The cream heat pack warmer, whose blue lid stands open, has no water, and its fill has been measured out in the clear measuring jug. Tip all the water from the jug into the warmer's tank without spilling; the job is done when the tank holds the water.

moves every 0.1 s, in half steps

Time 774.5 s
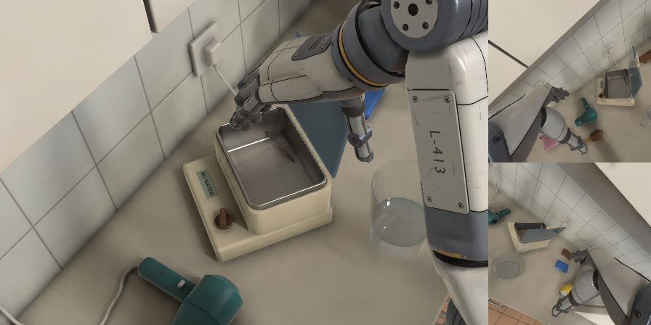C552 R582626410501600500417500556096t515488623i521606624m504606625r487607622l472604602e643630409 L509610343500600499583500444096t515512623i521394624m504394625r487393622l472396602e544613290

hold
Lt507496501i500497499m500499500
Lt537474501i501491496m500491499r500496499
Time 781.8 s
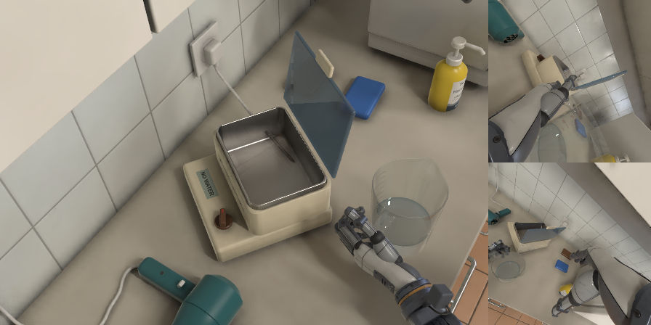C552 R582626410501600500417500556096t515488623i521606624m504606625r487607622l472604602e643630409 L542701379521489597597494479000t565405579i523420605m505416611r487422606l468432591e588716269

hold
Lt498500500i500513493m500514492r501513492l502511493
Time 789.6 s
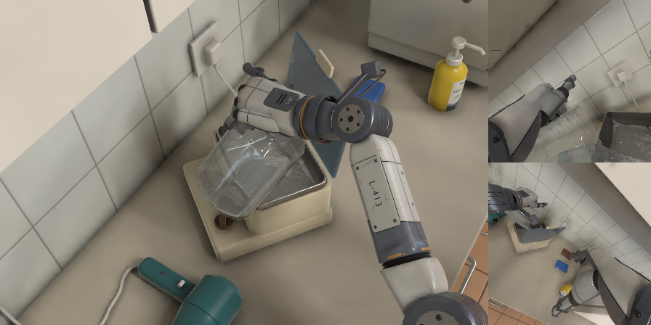C552 R582626410501600500417500556096t515488623i521606624m504606625r487607622l472604602e643630409 L489664398457585530575553459000t565405580i522455562m505453559r488455556l471453556e546657310

L516500526479500511500e524462531
L512500520481500510500e524466527
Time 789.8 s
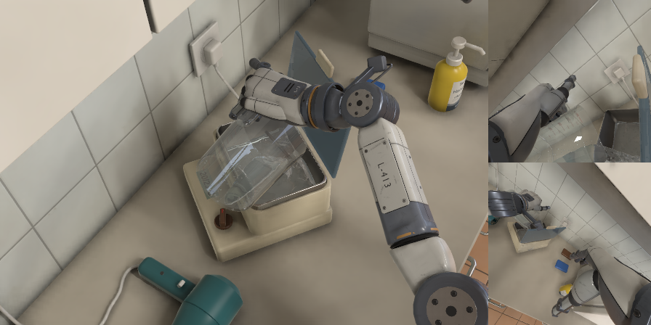C552 R582626410501600500417500556096t515488623i521606624m504606625r487607622l472604602e642631409 L491664401452585521571552453000t565405580i522455562m505453559r488455556l471453556e548653314

L507498514486500507500e518476520
L505498509492500503500m500499497e511486511
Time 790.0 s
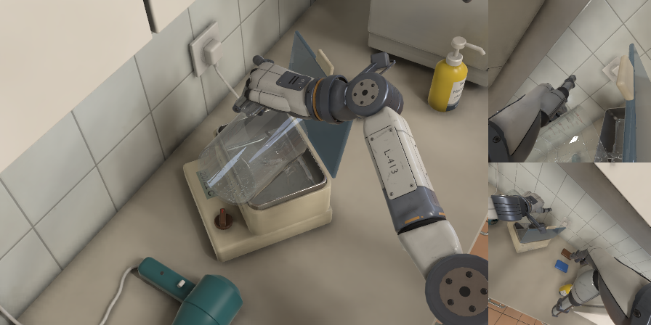C552 R582626410501600500417500556096t515488623i521606624m504606625r487607622l472604602e642630409 L492664402449584517570552451000t565405580i522455562m505453559r488455556l471453556e551650316

L502500501497500501500e503496503
L502500501
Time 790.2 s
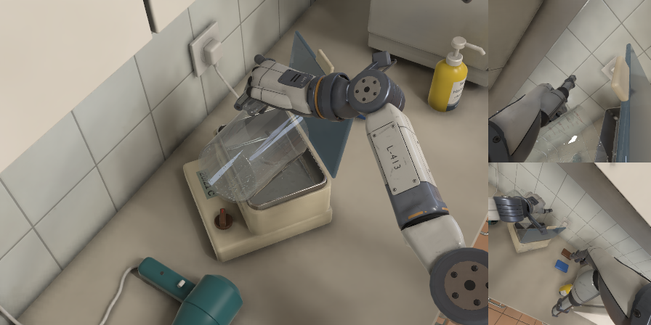C552 R582626410501600500417500556096t515488623i521606624m504606625r487607622l472604602e643630409 L492664402449584516569552450000t565405580i522455562m505453559r488455556l471453556e551649317

hold
hold
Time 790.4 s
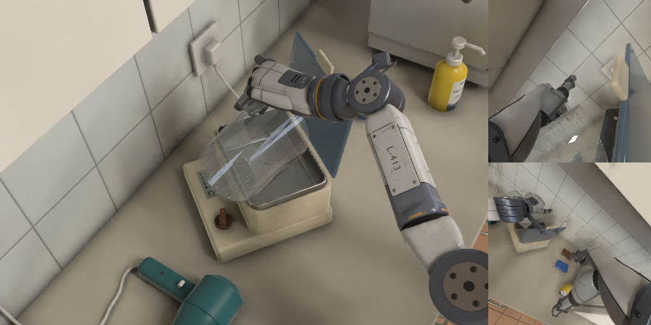C552 R582626410501600500417500556096t515488623i521606624m504606625r487607622l472604602e643630409 L492664402449584516569552450000t565405580i522455562m505453559r488455556l471453556e551649317

hold
hold
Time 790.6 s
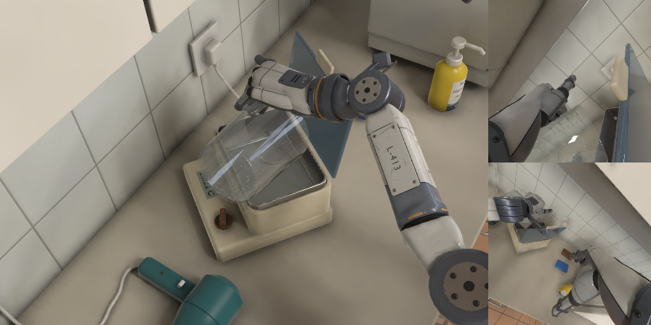C552 R582626410501600500417500556096t515488623i521606624m504606625r487607622l472604602e643630409 L492664403449584516569552450000t565405580i522455562m505453559r488455556l471453556e551649317

hold
hold
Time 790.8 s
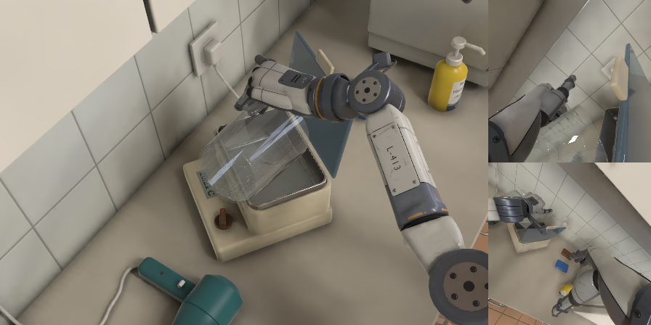C552 R582626410501600500417500556096t515488623i521606624m504606625r487607622l472604602e643630409 L492664402449584516569552450000t565405580i522455562m505453559r488455556l471453556e551649317

hold
hold
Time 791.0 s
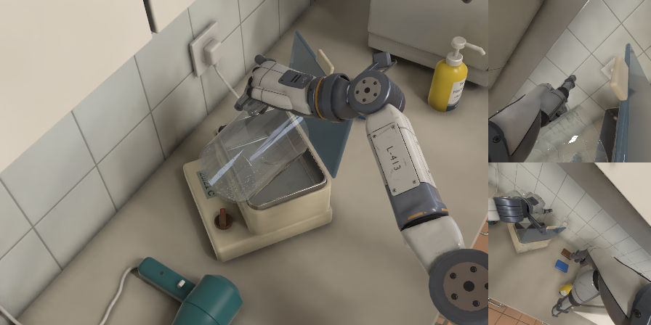C552 R582626410501600500417500556096t515488623i521606624m504606625r487607622l472604602e643630409 L492664403449584516569552450000t565405580i522455562m505453559r488455556l471453556e551649317

hold
hold
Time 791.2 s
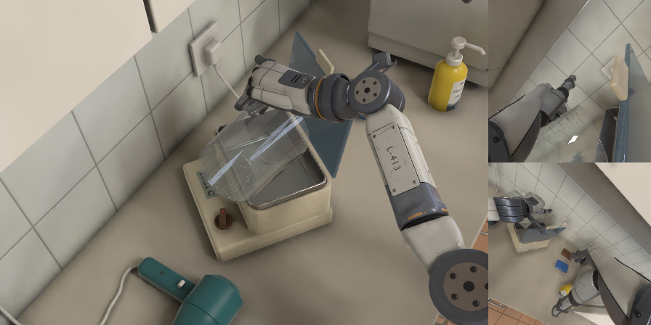C552 R582626410501600500417500556096t515488623i521606624m504606625r487607622l472604602e643630409 L492664402449584516569552450000t565405580i522455562m505453559r488455556l471453556e551649317

hold
L496498494505500498500
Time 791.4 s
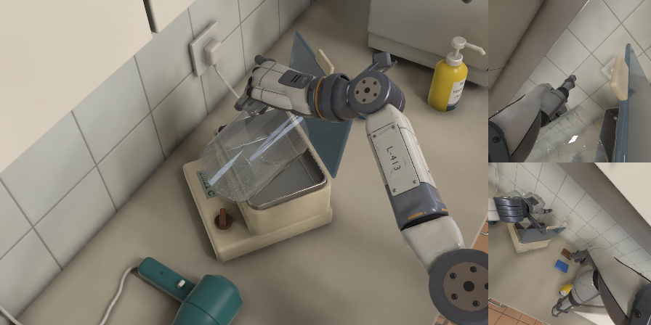C552 R582626410501600500417500556096t515488623i521606624m504606625r487607622l472604602e643630409 L492664402449584516569552450000t565405580i522455562m505453559r488455556l471453556e551649317

L491500486511500494500e475506477
L486502475518500488500e463510457
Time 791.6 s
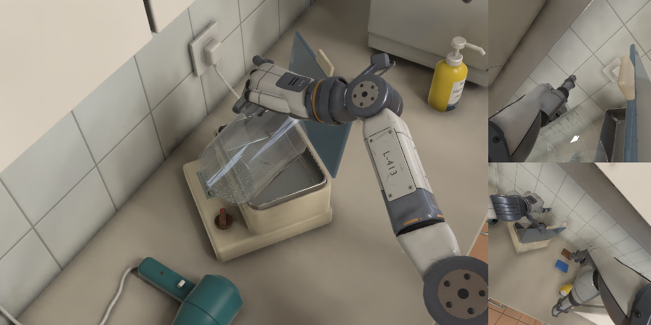C552 R582626410501600500417500556096t515488623i521606624m504606625r487607622l472604602e643630409 L491664401450585520571552452000t565405580i522455561m505453559r488455556l471453556e549650314

L483502467525500486500e456518448
L480504464528500483500
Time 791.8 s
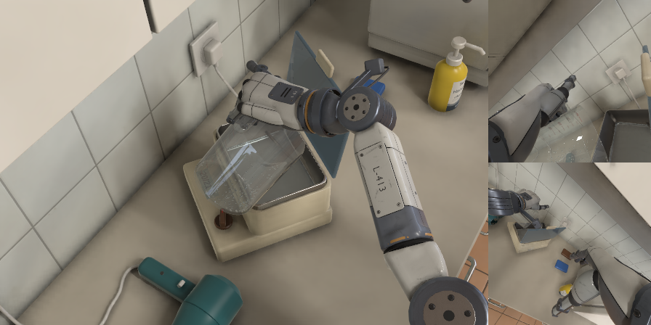C552 R582626410501600500417500556096t515488623i521606624m504606625r487607622l472604602e643630409 L489664398455585528573553457000t565405580i522455561m505453559r488455556l471453556e544652308

L478504463531500482500
L480500464531500480500
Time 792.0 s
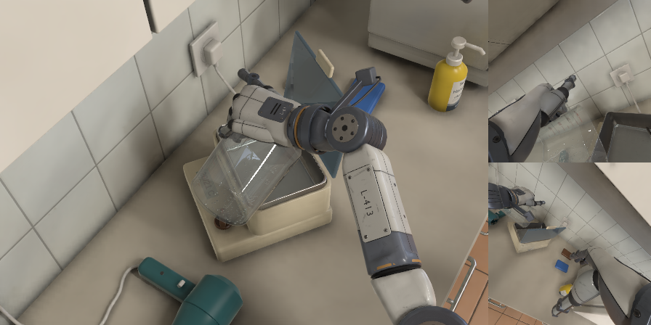C552 R582626410501600500417500556096t515488623i521606624m504606625r487607622l472604602e643630409 L487665395461584538577552464000t565405580i522455561m505453559r488455556l471453556e540656302

L481498467531500480500
L483496466533500481500
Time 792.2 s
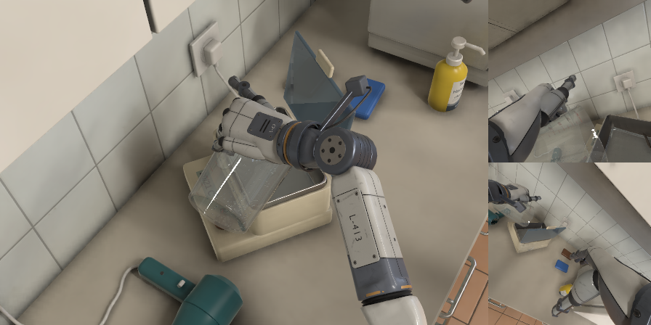C552 R582626410501600500417500556096t515488623i521606624m504606625r487607622l472604602e643630409 L486665392466582545580551469000t565405580i522455561m505453559r488455556l471453556e537659297

L491498462533500483500
L507502455531502482500
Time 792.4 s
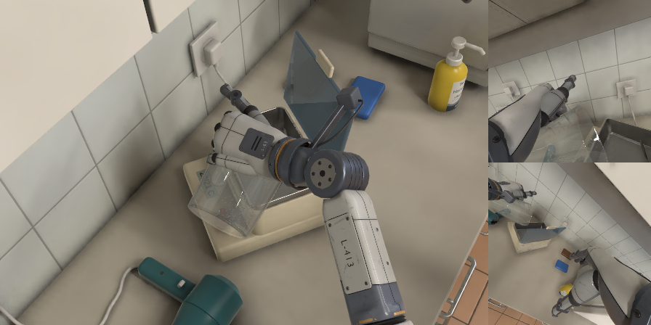C552 R582626410501600500417500556096t515488623i521606624m504606625r487607622l472604602e643630409 L484664387472576558584548477000t565405580i522455561m505453559r488455556l471453556e536663291

L524506449531502480500
L542510437531502480500
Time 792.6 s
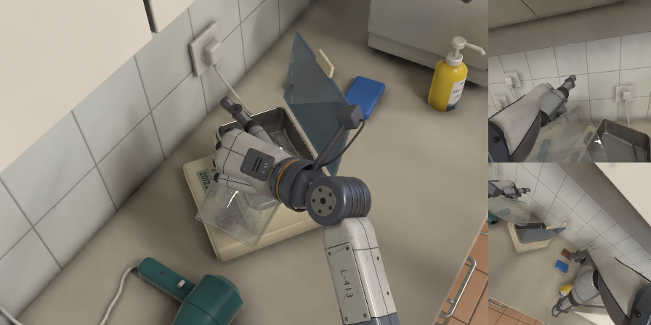C552 R582626410501600500417500556096t515488623i521606624m504606625r487607622l472604602e643630409 L487664382478571567588544482000t565405580i522455561m505453559r488455556l471453556e535669283

L557512432531504480500
L561518432531506480500
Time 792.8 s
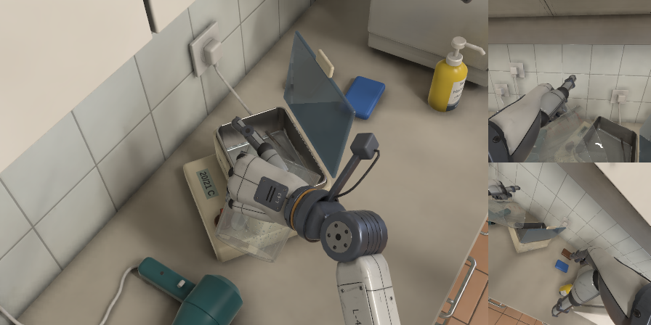C552 R582626410501600500417501556096t515488623i521606624m504606625r487607622l472604602e643630409 L491665377483565574590541485000t565405580i522455561m505453559r488455555l471453556e536676274

L560522435530506479500m500499497
L557524449530504479500
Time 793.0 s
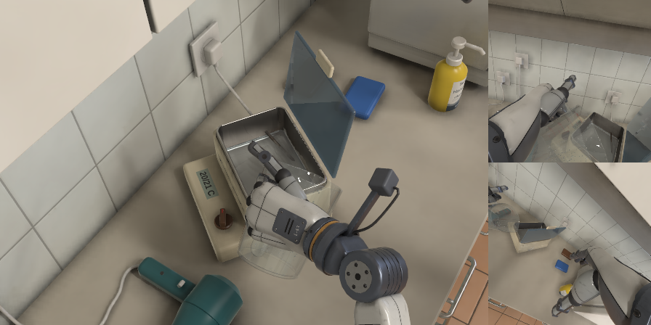C552 R582626410501600500417501556096t515488623i521606624m504606625r487607622l472604602e643630409 L500667368490555583593535488000t565405580i522455561m505453559r488455555l471453556e539682265

L555524464531504480500
L549526479531506480500
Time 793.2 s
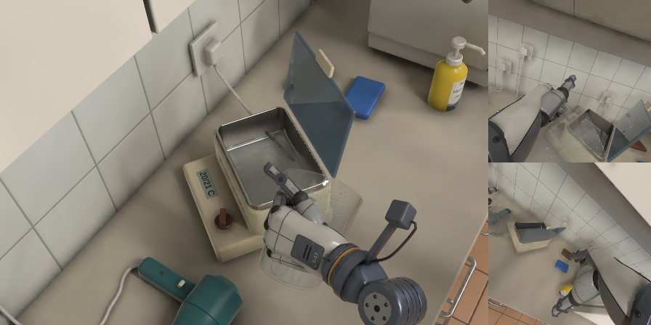C552 R582626410501600500417501556096t515488623i521606624m504606625r487607622l472604602e643630409 L505669364494547588595530491000t565405580i522455561m505453559r488455555l471453556e543688259

L544530492530506479500e541546473
L544532498530506478500r500499497e547548484
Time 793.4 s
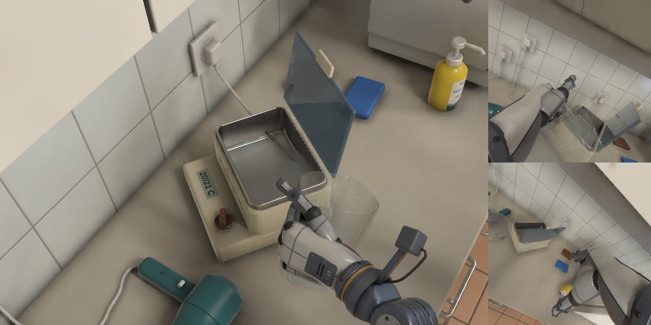C552 R582626410501600500417500556096t515488623i521606624m504606625r487607622l472604602e643630409 L511672362500534594597522492000t565405580i522455561m505453559r488455555l471453556e548693256

L545532501530506478500i501499497e555552492
L545536507530506479500e562552501
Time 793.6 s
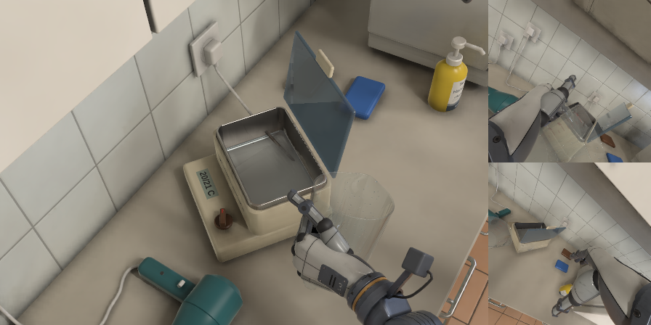C552 R582626410501600500417501556096t515488623i521606624m504606625r487607622l472604602e643630409 L515674362503525597598517492000t565405580i522455561m505453559r488455555l471453556e554699254

L544538513530506479500m500499497e568554512
L549542524528506477500e577554524
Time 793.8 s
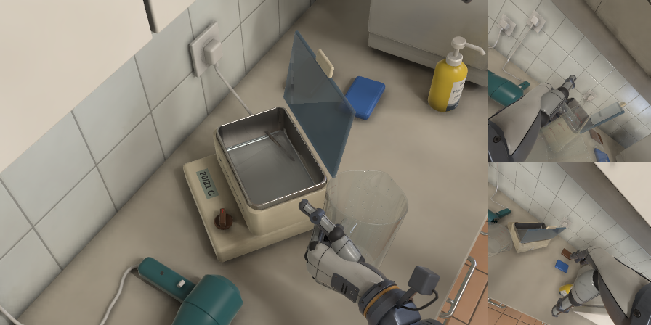C552 R582626410501600500417500556096t515488623i521606624m504606625r487607622l472604602e643630409 L521679364508511599599508491000t565405580i522455561m505453558r488455555l471453556e561705256

L554544532528506477500e583548535
L561544546525506480500e584540544
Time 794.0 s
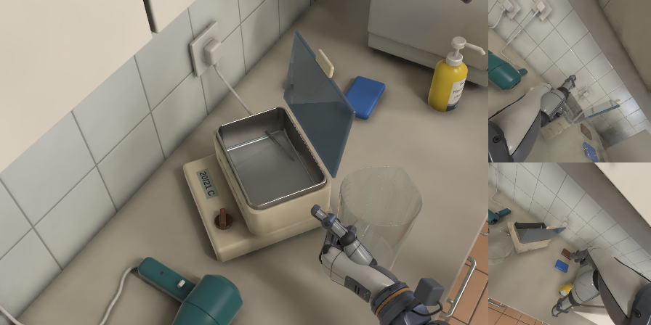C552 R582626410501600500417500556096t515488623i521606624m504606625r487607622l472604602e643630409 L527683367511499599599500489000t565405580i522455561m505453558r488455555l471453556e571711259

L564546555519506486500e573530548
L552540559509506493500
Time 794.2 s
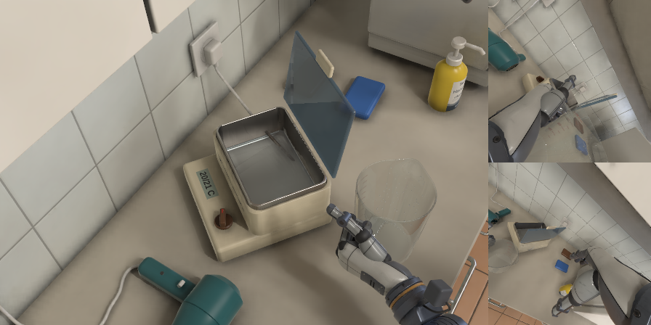C552 R582626410501600500417500556096t515488623i521606624m504606625r487607622l472604602e643630409 L534688373513491599599495487000t565405580i522455561m505453558r488455555l471453556e579714265

L536534555503506497500
L519536538m500499497
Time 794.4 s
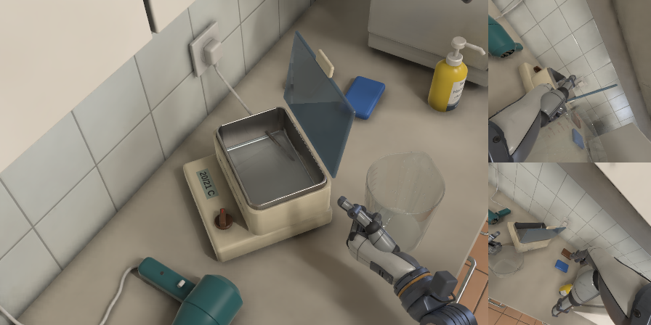C552 R582626410501600500417500556096t515488623i521606624m504606625r487607622l472604602e643630409 L539692379515489598599495485000t565405580i522455561m505453558r488455555l471453556e583715270

L508540518
L500534504
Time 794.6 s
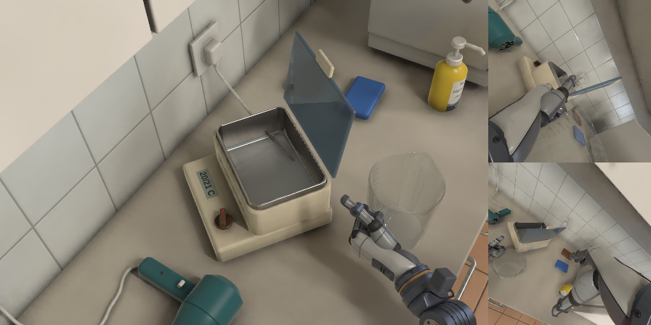C552 R582626410501600500417500556096t515488623i521606624m504606625r487607622l472604602e643630409 L540696382515489598599495484000t565405580i522455561m505453558r488455555l471453556e586716272

L500522500
hold
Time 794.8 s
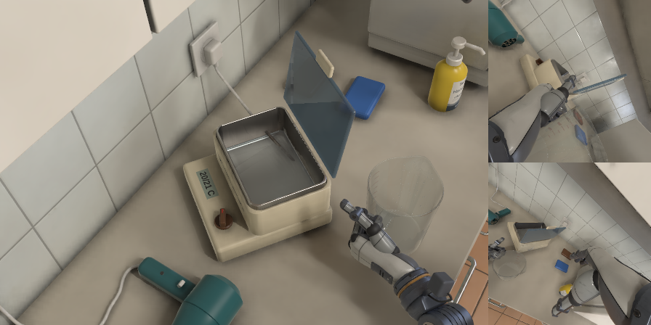C552 R582626410501600500417500556096t515488623i521606624m504606625r487607622l472604602e643630409 L540698382515489598599495484000t565405580i522455561m505453558r488455555l471453556e586716272

L500506500498500499500l499500499
hold
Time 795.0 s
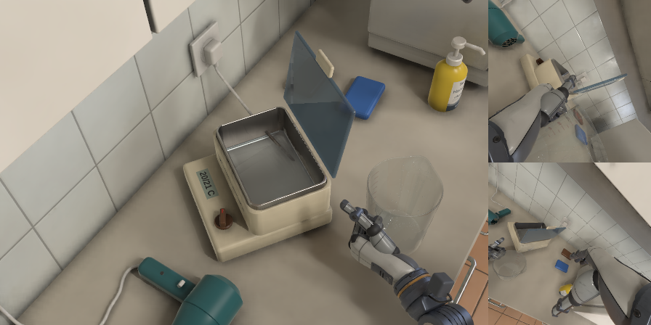C552 R582626410501600500417500556096t515488623i521606624m504606625r487607622l472604602e643630409 L540699382515489598599494484000t565405579i522455561m505454558r488455555l471453556e586716272

Ll500500499
Lm500499497
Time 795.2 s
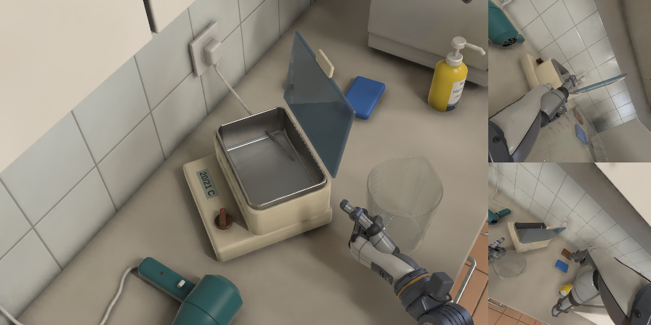C552 R582626410501600500417500556096t515488623i521606624m504606625r487607622l472604602e643630409 L540699382515489598599494484000t565405579i522455561m505454558r488455555l470453555e586716272

Li500500498m500500498r500500499
Li500499513m500501515r500502514l500501509
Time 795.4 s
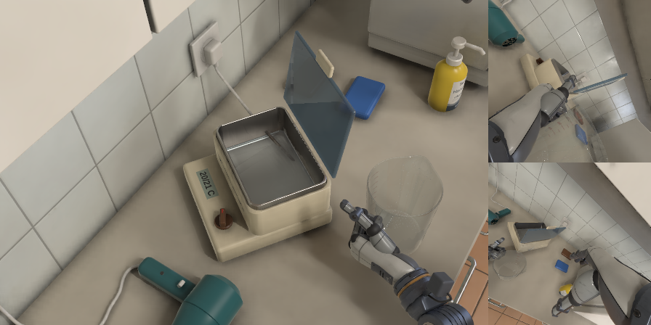C552 R582626410501600500417500556096t515488623i521606624m504606625r487607622l472604602e643630409 L540699382515489598599494484000t565405579i522455561m505454558r488456555l471453555e586716272

Li500483536m500486541r500488539l500494526
Li500468540m500464549r499468547l498482531
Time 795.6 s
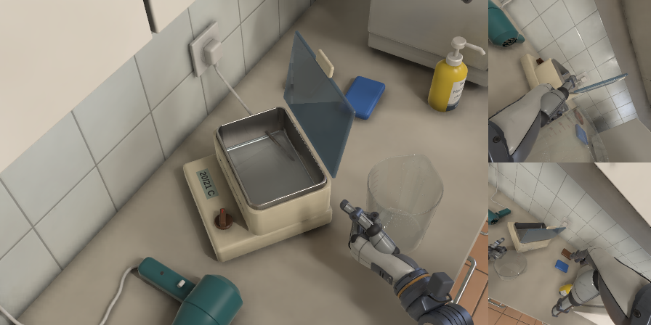C552 R582626410501600500417500556096t515488623i521606624m504606625r487607622l472604602e643630409 L540699382515490598599494484000t565405580i522454577m505455576r488458572l471455567e586716272

Li501469527m500463534l498481523
Li501482508r499481511
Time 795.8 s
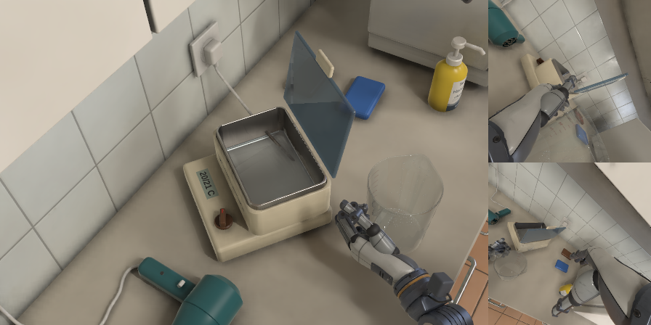C552 R582626410501600500417500556096t515488623i521606624m504606625r487607622l472604602e643630409 L540699382515490598599494484000t565405580i522429602m505426608r487431603l469439587e586716272

Lt499499500i501491503m500490503r500490503l499492504
Li500495501
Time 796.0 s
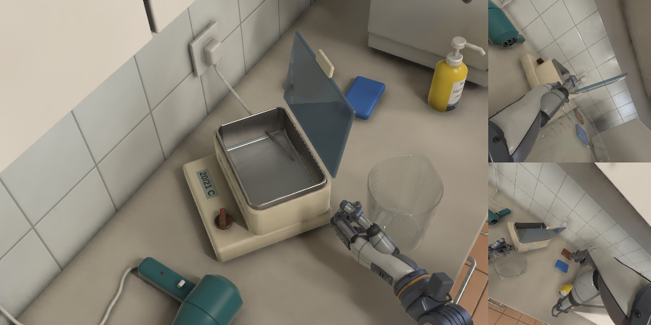C552 R582626410501600500417500556096t515488623i521606624m504606625r487607622l472604602e643630409 L540699382515490598599494484000t565405580i523423604m505418611r487426605l469435590e586716272

hold
hold
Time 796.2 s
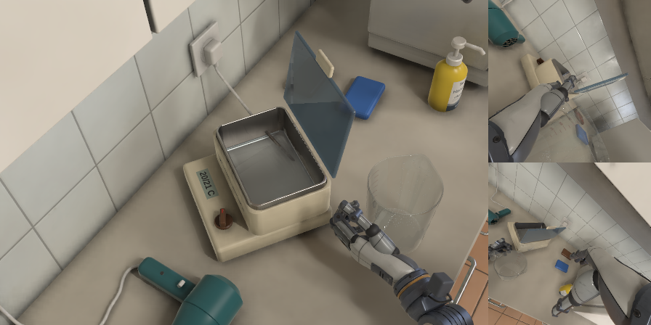C552 R582626410501600500417500556096t515488623i521606624m504606625r487607622l472604602e643630409 L540699382515490598599494484000t564404580i523420605m505416611r487422606l468432591e586716272

hold
hold
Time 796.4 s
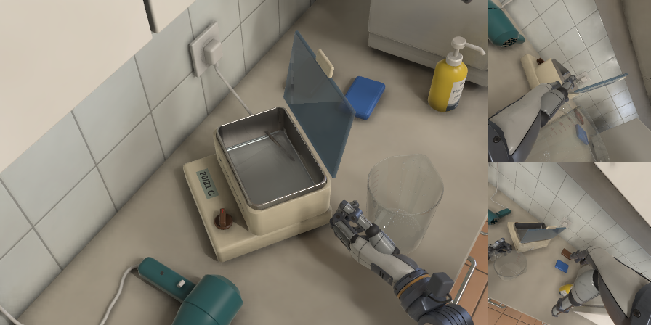C552 R582626410501600500417500556096t515488623i521606624m504606625r487607622l472604602e643630409 L540699382515490598599494484000t564404580i523420605m505416611r487421606l468432591e586716272

L497502497
L486500486
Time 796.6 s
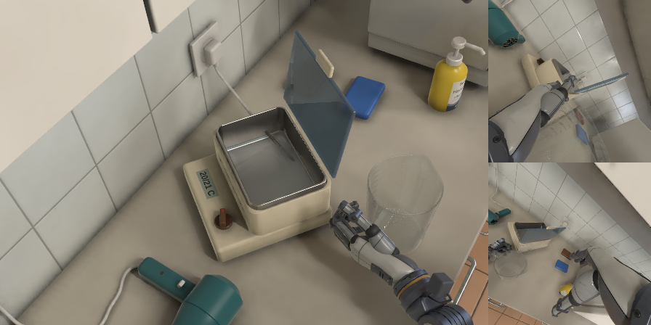C552 R582626410501600500417500556096t515488623i521606624m504606625r487607622l472604602e643630409 L539699381515490598599494484000t564404580i523420605m505416611r487421606l468432591e586716271

L474496473
L465492463
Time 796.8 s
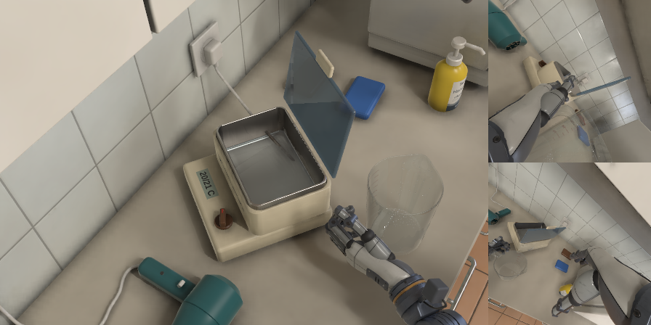C552 R582626410501600500417500556096t515488623i521606624m504606625r487607622l472604602e643630409 L537699379515490598599494484000t564404580i523420605m505416611r487421606l468432591e584715269

L460486454t501500500
L462468449
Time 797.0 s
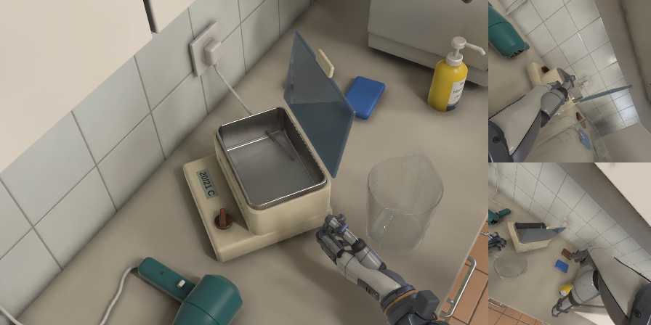C552 R582626410501600500417500556096t515488623i521606624m504606625r487607622l472604602e643630409 L532698374515490598599494484000t564404580i523420605m505416611r487421606l468432591e579714264

L466450450
L470438456
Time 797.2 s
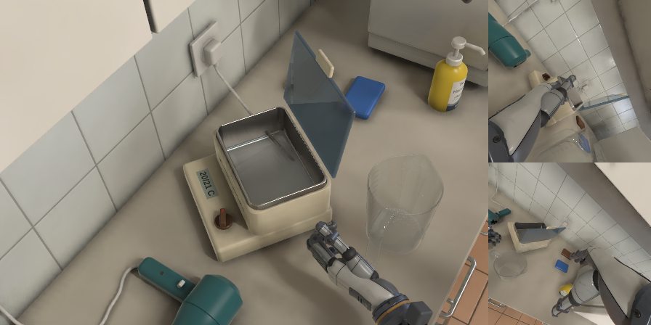C552 R582626410501600500417500556096t515488623i521606624m504606625r487607622l472604602e643630409 L528693368515490598599494484000t565404580i523420605m505416611r487421606l468432591e574712258

L477438465
L484450476e462476472
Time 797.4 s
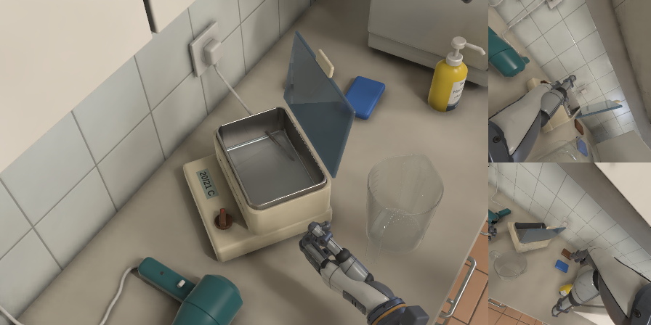C552 R582626410501600500417500556096t515488623i521606624m504606625r487607622l472604602e643630409 L526686364515490598599494484000t565404580i523420605m505416611r487421606l468432591e569709254

L489468485
L494486493
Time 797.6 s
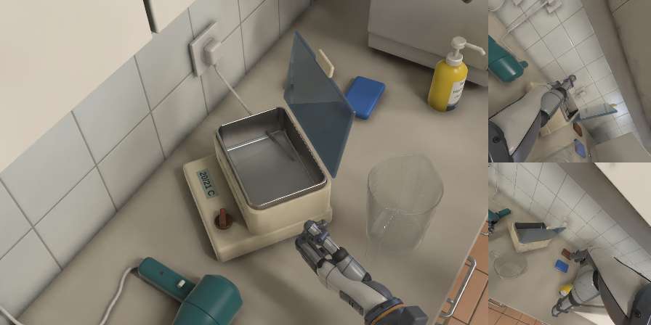C552 R582626410501600500417500556096t515488623i521606624m504606625r487607622l472604602e643630409 L525683363515490598599494484000t565404580i523420605m505416611r487421606l468432591e566707252

hold
hold
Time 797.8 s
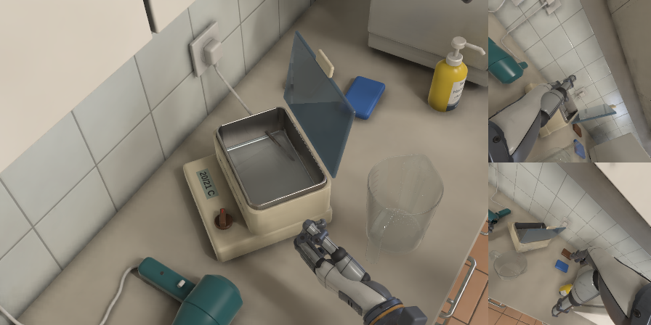C552 R582626410501600500417500556096t515488623i521606624m504606625r487607622l472604602e643630409 L524681362515490598599494484000t565404580i523420605m505416611r487421606l468432591e566707252

hold
hold
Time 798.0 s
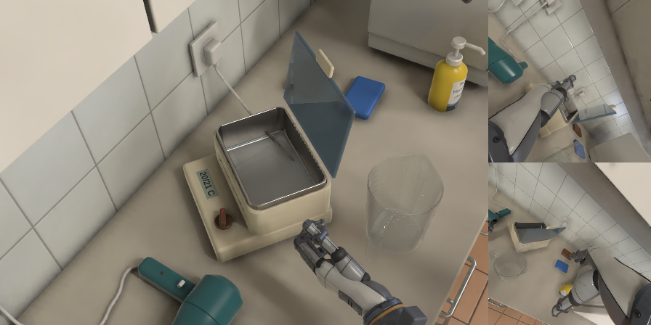C552 R582626410501600500417500556096t515488623i521606624m504606625r487607622l472604602e643630409 L524681362515489598599494484000t565404580i523420605m505416611r487421606l468432591e566707252

hold
hold
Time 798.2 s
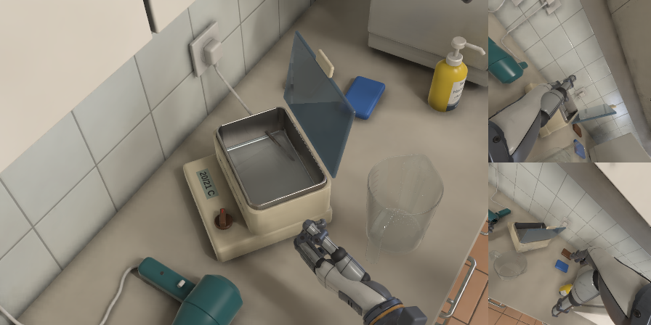C552 R582626410501600500417500556096t515488623i521606624m504606625r487607622l472604602e643630409 L524681362515489598599494484000t565404580i523420605m505416611r487421606l468432591e566707252

hold
hold
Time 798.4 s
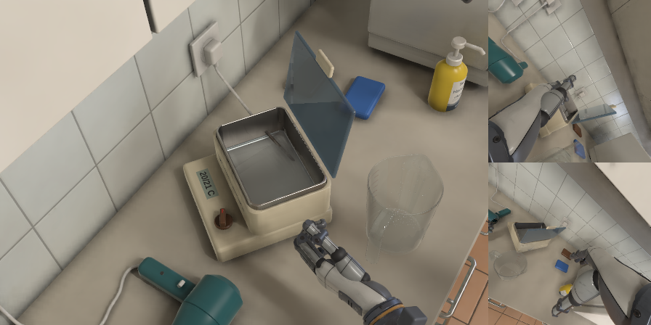C552 R582626410501600500417500556096t515488623i521606624m504606625r487607622l472604602e643630409 L524681362515489598599494484000t565404580i523420605m505416611r487421606l468432591e566707252

hold
hold
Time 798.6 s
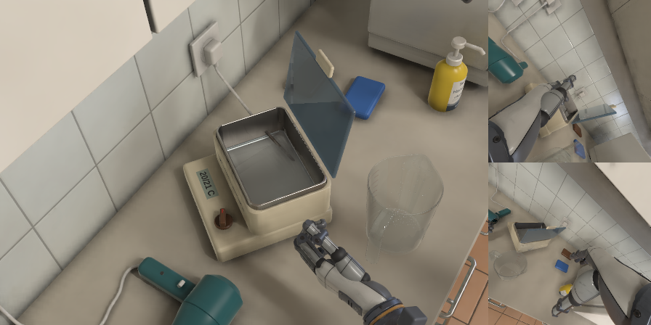C552 R582626410501600500417500556096t515488623i521606624m504606625r487607622l472604602e643630409 L524681362515489598599494484000t565404580i523420605m505416611r487421606l468432591e566707252

hold
hold
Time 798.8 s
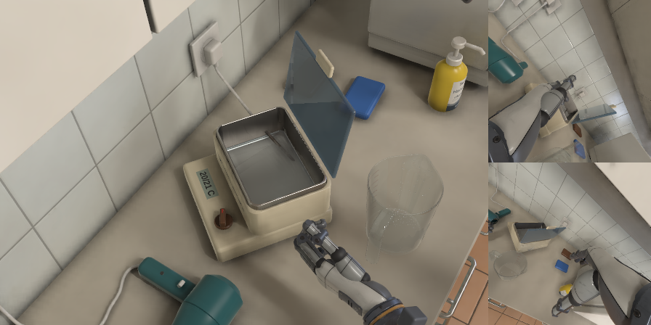C552 R582626410501600500417500556096t515488623i521606624m504606625r487607622l472604602e643630409 L524681362515489598599494484000t565404580i523420605m505416611r487421606l468432591e566707252

hold
hold
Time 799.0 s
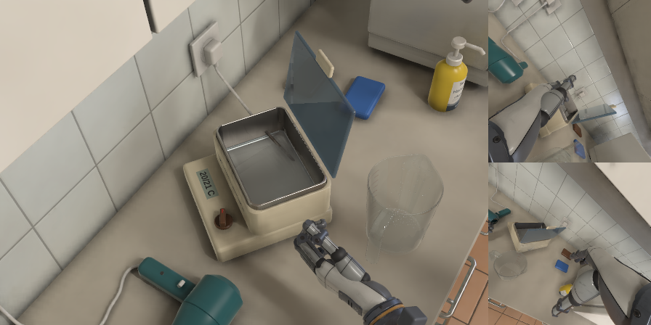C552 R582626410501600500417500556096t515488623i521606624m504606625r487607622l472604602e643630409 L524681362515489598599494484000t565404580i523420605m505416611r487421606l468432591e566707252

done
